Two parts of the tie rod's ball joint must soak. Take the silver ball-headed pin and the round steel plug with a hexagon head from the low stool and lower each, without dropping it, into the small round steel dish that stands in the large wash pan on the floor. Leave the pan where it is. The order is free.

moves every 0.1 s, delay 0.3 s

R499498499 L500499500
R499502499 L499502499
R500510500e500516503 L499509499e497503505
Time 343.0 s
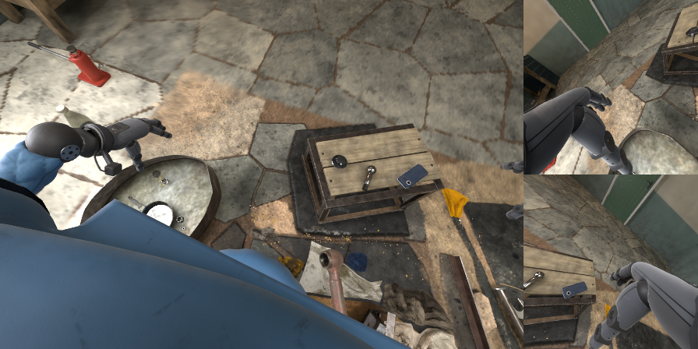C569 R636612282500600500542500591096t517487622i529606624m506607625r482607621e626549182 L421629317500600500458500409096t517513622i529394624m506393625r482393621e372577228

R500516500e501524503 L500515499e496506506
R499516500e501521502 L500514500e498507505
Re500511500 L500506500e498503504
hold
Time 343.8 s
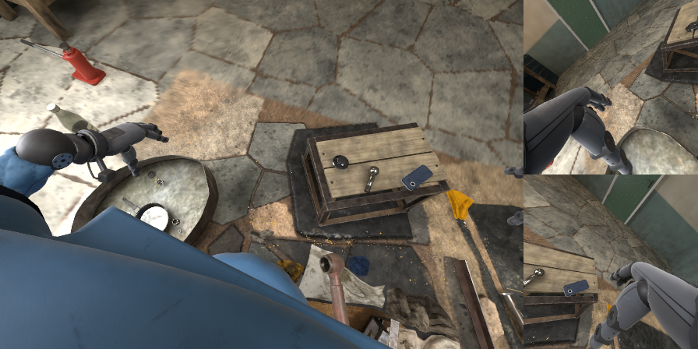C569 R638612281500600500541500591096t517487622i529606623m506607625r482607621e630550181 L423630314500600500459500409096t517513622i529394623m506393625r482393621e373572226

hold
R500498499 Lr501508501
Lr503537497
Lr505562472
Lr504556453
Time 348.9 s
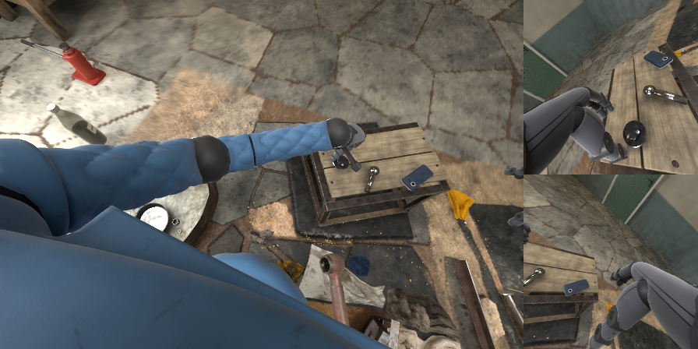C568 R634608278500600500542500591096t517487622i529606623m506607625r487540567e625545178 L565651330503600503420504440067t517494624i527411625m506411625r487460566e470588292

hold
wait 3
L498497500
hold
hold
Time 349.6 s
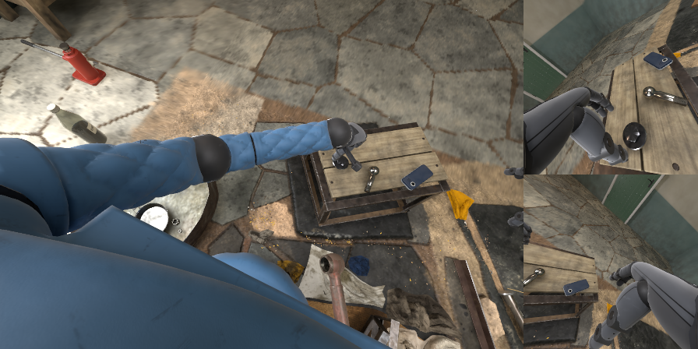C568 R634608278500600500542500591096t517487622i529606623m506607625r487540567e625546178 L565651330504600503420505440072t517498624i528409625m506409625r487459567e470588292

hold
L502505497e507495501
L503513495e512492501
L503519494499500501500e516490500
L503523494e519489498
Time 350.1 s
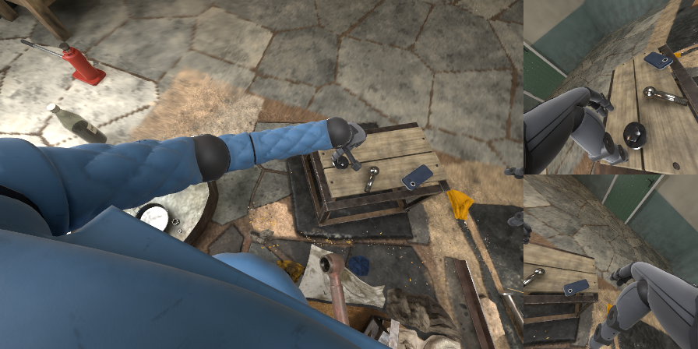C568 R634608279500600500542500591096t517487622i529606623m506607625r487540567e625546178 L565651330504600503420505440072t517498624i528409625m506409625r487459567e470588293

L502521496e519490497
L499516499e517491495
L499513499e519491491
L500510499e520491489
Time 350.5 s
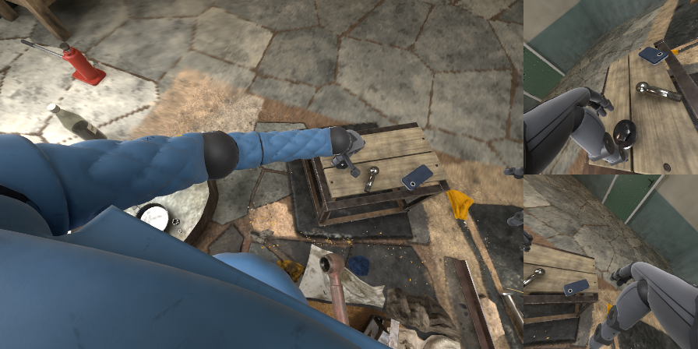C569 R638612281500600500541500591096t517487622i529606623m506607625r487540567e630550181 L570665329502600502421503439072t517498624i528409625m506409625r487459567e480588293

L499505499e514495493
hold
hold
Lt500499500i500502500m500503500
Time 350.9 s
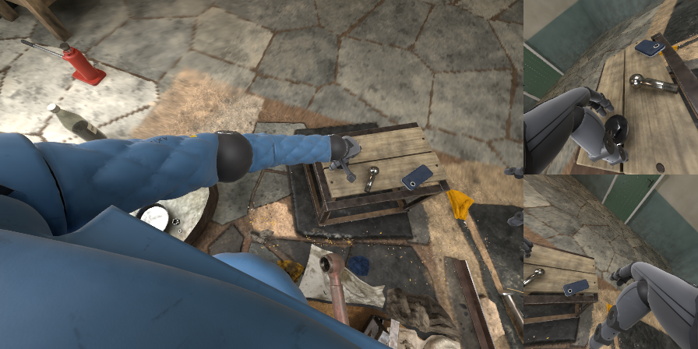C569 R638612281500600500541500591096t517487622i529606623m506607625r487540567e629550181 L570671329503600502421503439072t517498624i528409625m506409625r487459567e486585290

Lt500497500i500504500m500505500
Li500504500m500505500
Lt500497500i500504500m500505500
Lt500497500i500505500m500505500
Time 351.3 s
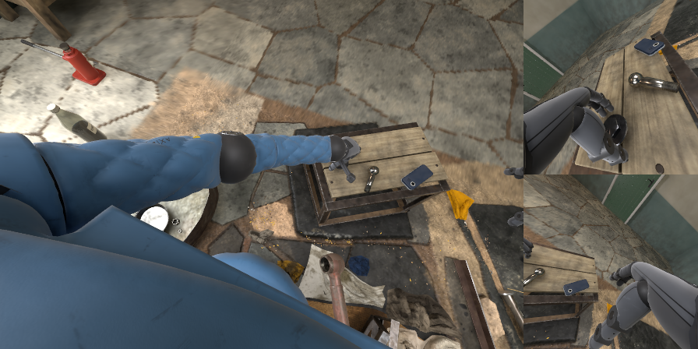C569 R638612281500600500541500591096t517487622i529606623m506607625r487540567e629550181 L570671329503600502421503439070t517497624i527411625m506411625r487459567e486585290

Lt500496500m500505500
Li500505500m500505500
Lt500496500i500505500m500505500
Lt500496500i500505500m500505500
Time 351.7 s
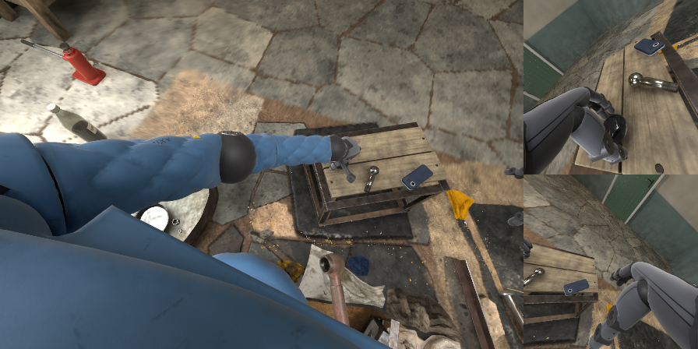C569 R638612281500600500541500591096t517487622i529606623m506607625r487540567e629550181 L570671329503600502421503439061t517494624i527416625m506417625r487459567e486585290

Lt500501500i500505500m500505500
Li500505500m500505500
Li500505500m500505500
Lt500496500i500501500m500501500
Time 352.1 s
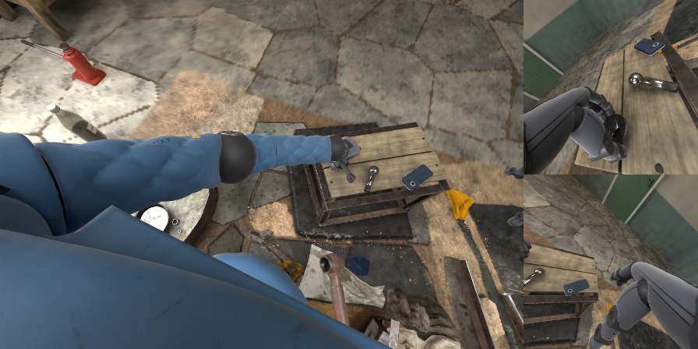C569 R638612281500600500541500591096t517487622i529606623m506607625r487540567e629550181 L570671329503600502421503439053t517492624i526422625m506423625r487459567e486585290

Lt500489500i500502500m500502499r500500498
Lt501482499i500505499m500504498r500500497
Lt501482499i500507499m500506498
Lt501482498i499509498m500509497r500500497
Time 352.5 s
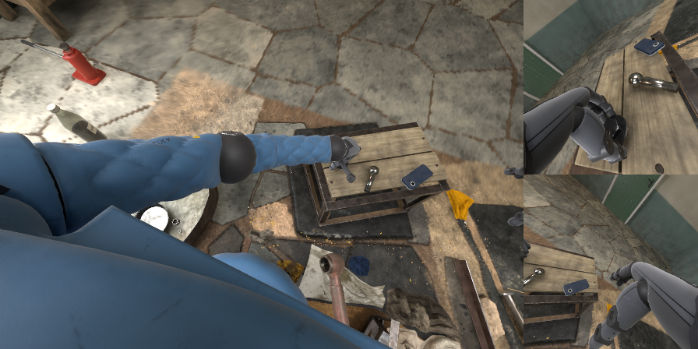C568 R634608279500600500542500591096t517487622i529606623m506607625r487540567e625546178 L567667327503600502420503440051t517493624i526424625m506426625r487459567e482581289

Li499510498m500510498r500500497
L498496500
L498491500m500509498r500500497
L498485499
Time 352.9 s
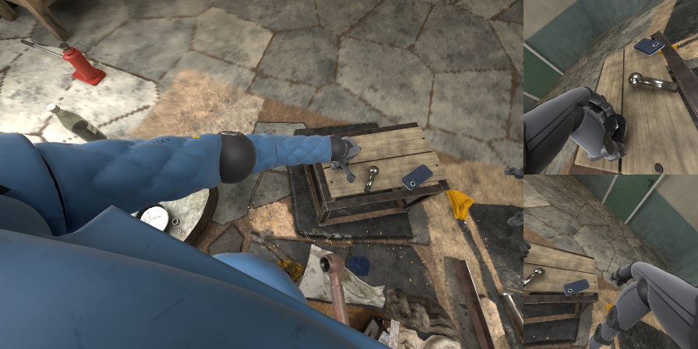C569 R638612281500600500541500591096t517487622i529606623m506607625r487540567e629550181 L570671329502600502421503439048t516490624i526425625m506426624r487459563e486585290

L498479498e487498516
L499475498r500499497e489494519
L499477499e493493515
L498484499e496495510
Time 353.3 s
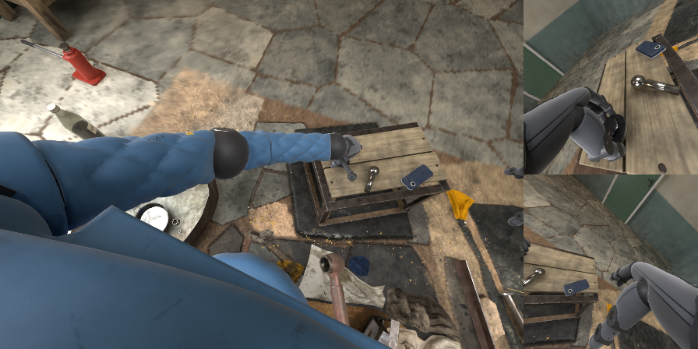C568 R634608278500600500542500591096t517487622i529606623m506607625r487540567e625546178 L567663327503600502420504440048t516491624i526425625m506426625r487459560e477582294

L499490499e500496505
Lt502483499r500499499e503498501
L499497499500500500500
hold
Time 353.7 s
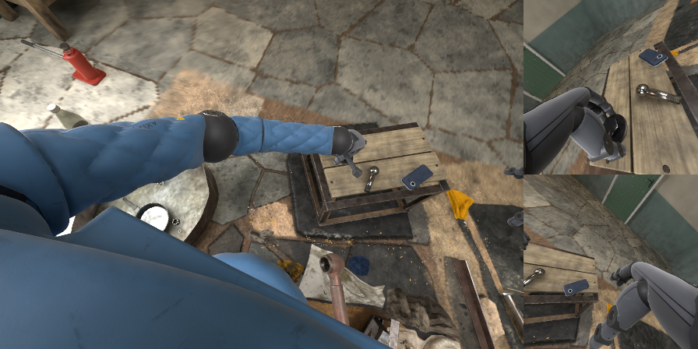C569 R638612281500600500541500591096t517487622i529606623m506607625r487540567e629550181 L570660329503600502421503439048t516490624i526425625m506426625r487458557e477584301

L499496499
L497490500500499500500
L493484500500498500500
L482484498499495500500
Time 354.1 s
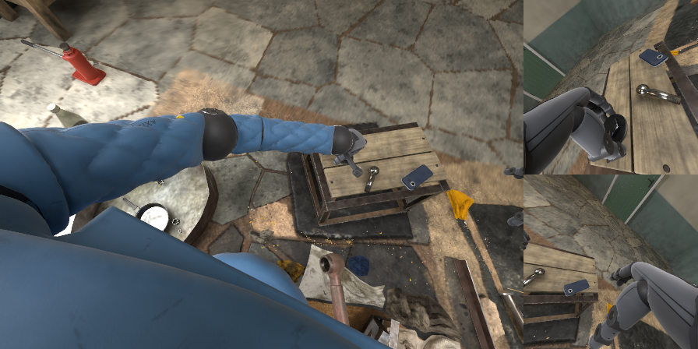C569 R638612281500600500541500591096t517487622i529606623m506607625r487540567e629550181 L570660329503600502421503439048t517491624i526425625m506427625r486457556e477584301

L471488495499491499500
L461498492499487499500
R498499500t500501500 L455505489498484499500
R496501501500503500500m500499500 L451508489498483500500e461516497
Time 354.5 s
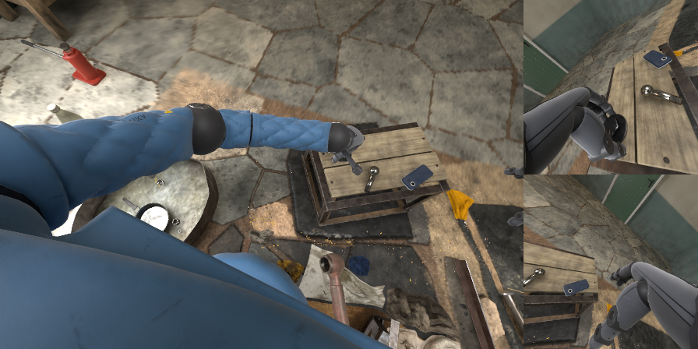C569 R638612281500600500541500591096t517487622i529606623m506607625r487540567e629550181 L562654328503600502426503433048t517491624i526425625m506427625r486457556e467586305

R493504503500507500500t500503501i500498501m500497500 L450508490498483500500e462513496
R488508507501511500500 L450509490498483499500e462513492
R485512509501514500500t500503501 L449510489498483499500e462513489
R483514510501516500500t500504501m500498500 L448510490498483500500e463511488
